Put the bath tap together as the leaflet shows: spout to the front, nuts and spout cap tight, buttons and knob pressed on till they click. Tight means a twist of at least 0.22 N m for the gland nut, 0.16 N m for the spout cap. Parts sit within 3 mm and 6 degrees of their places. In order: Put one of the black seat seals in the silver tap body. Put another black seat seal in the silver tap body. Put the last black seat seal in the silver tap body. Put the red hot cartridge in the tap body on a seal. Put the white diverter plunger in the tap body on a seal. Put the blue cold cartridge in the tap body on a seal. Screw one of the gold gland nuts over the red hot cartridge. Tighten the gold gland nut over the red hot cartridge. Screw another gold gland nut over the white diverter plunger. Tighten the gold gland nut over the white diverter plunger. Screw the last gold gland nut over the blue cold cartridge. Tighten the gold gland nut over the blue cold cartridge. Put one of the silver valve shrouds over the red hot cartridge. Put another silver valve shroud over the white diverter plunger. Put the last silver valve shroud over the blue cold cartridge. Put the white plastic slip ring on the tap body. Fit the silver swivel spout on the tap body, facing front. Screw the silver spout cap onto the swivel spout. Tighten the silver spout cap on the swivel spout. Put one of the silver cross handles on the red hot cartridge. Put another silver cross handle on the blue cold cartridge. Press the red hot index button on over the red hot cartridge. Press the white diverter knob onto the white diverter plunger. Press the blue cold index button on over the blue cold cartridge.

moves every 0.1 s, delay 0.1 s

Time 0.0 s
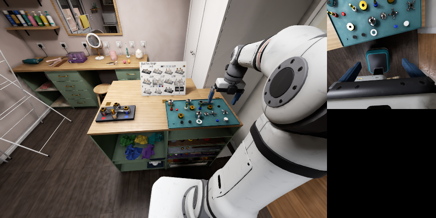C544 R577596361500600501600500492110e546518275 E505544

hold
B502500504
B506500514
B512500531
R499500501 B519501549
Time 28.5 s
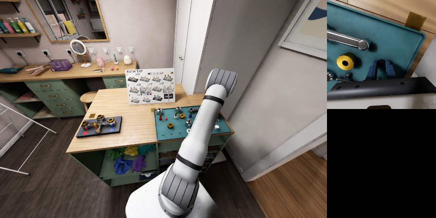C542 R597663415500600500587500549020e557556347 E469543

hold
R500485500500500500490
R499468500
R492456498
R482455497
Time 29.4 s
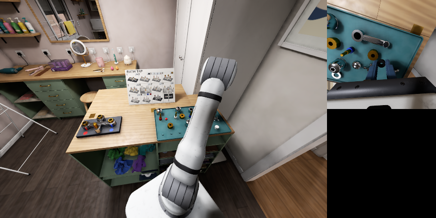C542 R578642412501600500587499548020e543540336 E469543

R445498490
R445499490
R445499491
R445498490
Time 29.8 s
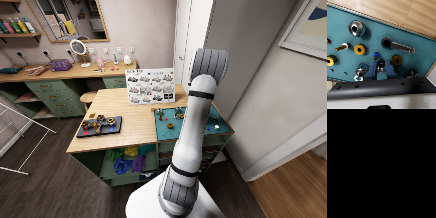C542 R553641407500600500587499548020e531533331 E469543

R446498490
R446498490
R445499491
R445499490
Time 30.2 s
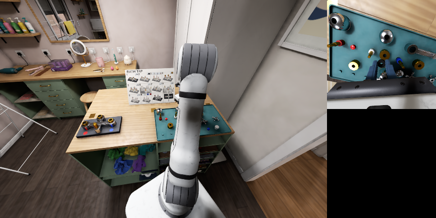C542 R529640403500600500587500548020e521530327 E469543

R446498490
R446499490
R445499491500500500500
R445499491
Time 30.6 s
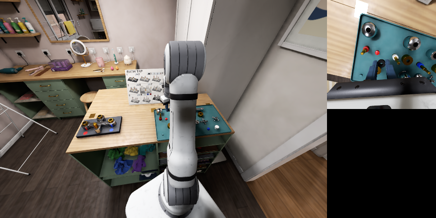C542 R505640399501600500587499548020e512528323 E469543

R445498490
R446498490
R446499491
R445499491
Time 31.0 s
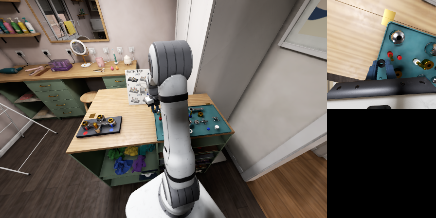C542 R481639395501600500588499548020e503528321 E469543

R445499491
R445498491
R446499491
R445499491
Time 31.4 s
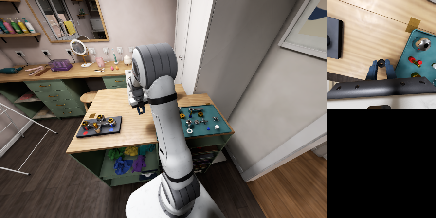C542 R460639391500600500587500548020e496529321 E469543

R445499491
R445499490
R445499490
R446499491500500500500
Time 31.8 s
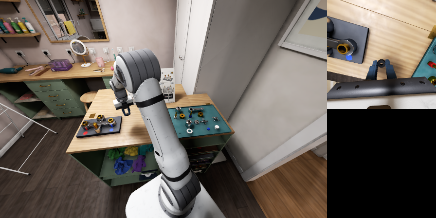C542 R433638386500600500587500548020e482534322 E469543

R450499492
R455499492
R463500493
R472503495
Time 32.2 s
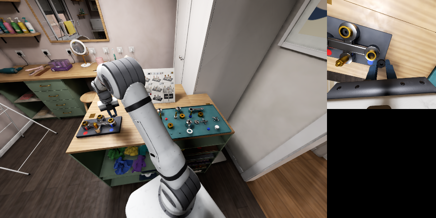C542 R413638383501600500587499548020e472539324 E469543

R484506497
R494507499
R500505500
hold
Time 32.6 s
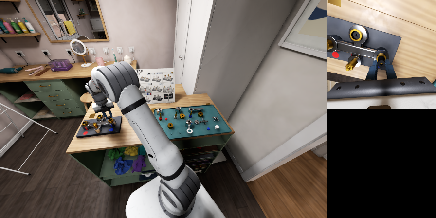C542 R409641382500600500587500548020e469542324 E469543

hold
hold
R500507500
R499513500
R499513500
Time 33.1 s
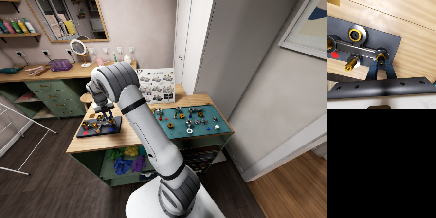C542 R409642383500600500587500548020e469542325 E469543

R500509499
hold
R500501500
hold
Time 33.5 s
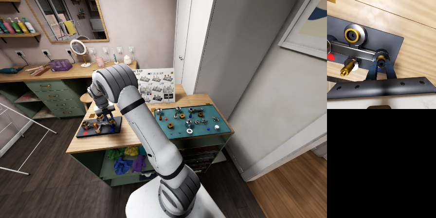C542 R409646382500600500587500548020e468543326 E469543

hold
R500500500500500500515
R500500500500500500514
hold
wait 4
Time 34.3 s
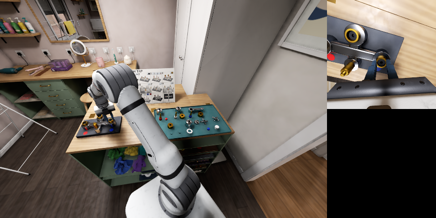C542 R409646382500600500587500548034e468543326 E469543

hold
hold
hold
R509494502
R521489504500500500505
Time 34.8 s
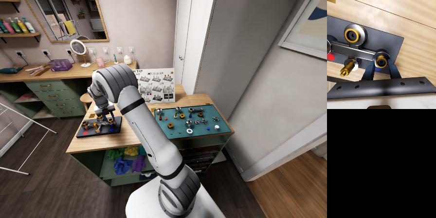C542 R410646383500600500587500549034e469543325 E469543

R536490506
R546495508
R552498509500500500497
R553498509
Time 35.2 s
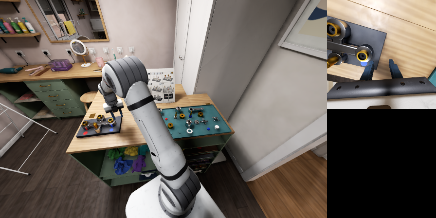C542 R428643386500600500587500549039e479536324 E469543

R552498509
R552498510
R552498510
R552498509
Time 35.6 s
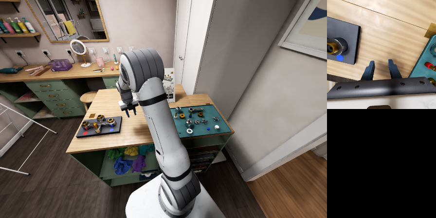C542 R451642390500600500587500549036e490532323 E469543

R552499509
R552499509
R552498510
R551498509
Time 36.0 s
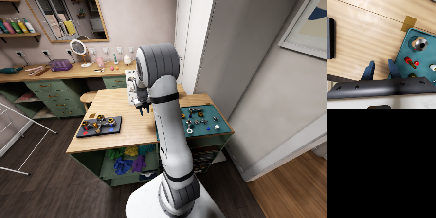C542 R474642394500600500587500548036e500529323 E469543

R546498509
R541499508
R533501506
R525503504
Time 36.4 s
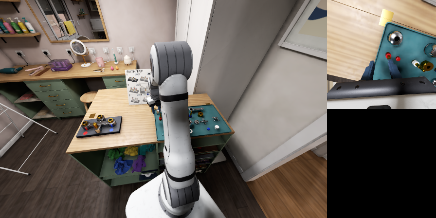C542 R492641398500600500587500548036e507528323 E469543

R514506502
R505507501
R500505500500500500500
hold
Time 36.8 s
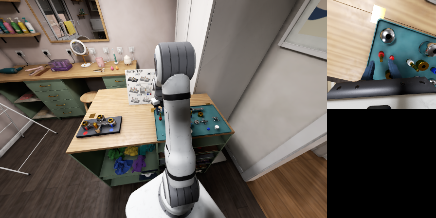C542 R496644398500600500587500548036e508529325 E469543

R500500500
hold
R500502500
R500511500
R500521500
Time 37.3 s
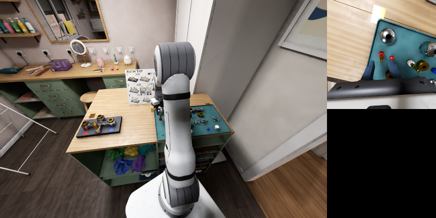C542 R496645398500600500587500548036e508530326 E469543

R500529500
R500532500
R500527500
R500519500
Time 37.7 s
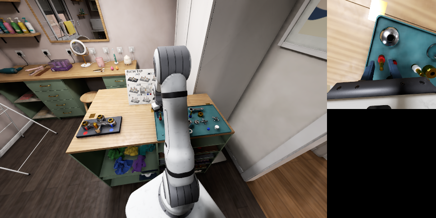C542 R496656398500600500587500548036e507533332 E469543

R500509499
hold
hold
R500500500500500500476
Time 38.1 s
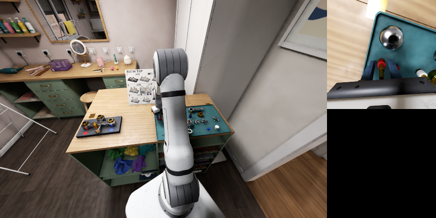C542 R496661398500600500587500548036e507535335 E469543

hold
hold
hold
hold
hold
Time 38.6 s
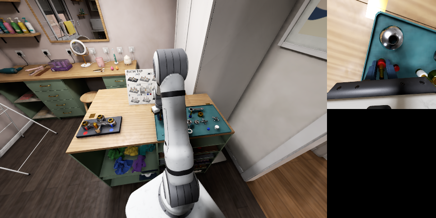C542 R496661398500600500587500548021e507535335 E469543

hold
hold
R495487499
R487476498
R470477494
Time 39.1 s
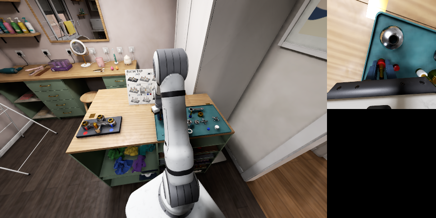C542 R494658398500600500587500548020e506533331 E469543

R455485492
R448489492
R448490491
R448490490
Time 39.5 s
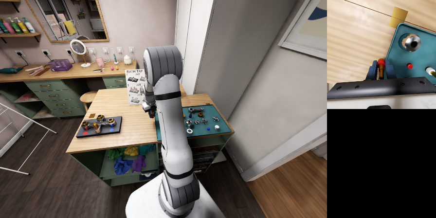C542 R475651395501600500587499548020e498532327 E469543

R447490491
R448490491
R448490491
R448490491
